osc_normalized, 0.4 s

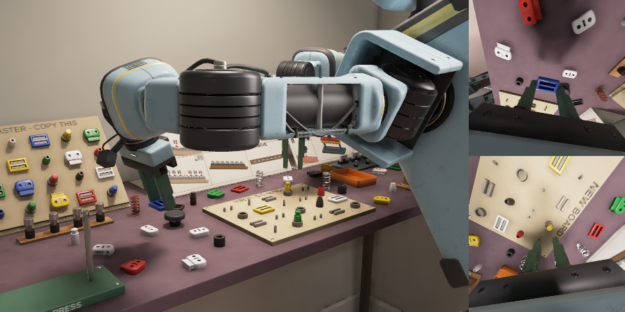R 410 34 86, 0 0 -100, 84 55 0, 24. L 438 427 90, -3 -29 -96, 99 -13 0, 39. Base. Camera -251 1017 397, 63 -73 -24, -76 -65 0

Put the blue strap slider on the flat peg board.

[0.000, 0.000, 0.000, 0.000, 0.000, 0.000, 0.57, -0.185, 0.012, 0.021, 0.000, 0.000, 0.000, 0.45, 0.000, 0.000, 0.000]
